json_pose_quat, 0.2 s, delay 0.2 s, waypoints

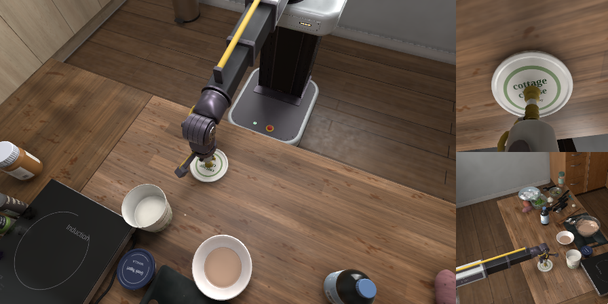R 811 30 11, 0 0 -100, 0 -100 0, 0. Camera 1081 269 734, -40 -25 -88, -43 90 -6
{"arm": {"position": [0.811, 0.030, 0.011], "rotation": [0.000, 1.000, 0.000, 0.000], "gripper": 0.000}}

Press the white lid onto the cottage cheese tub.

{"arm": {"position": [0.812, 0.030, 0.036]}}
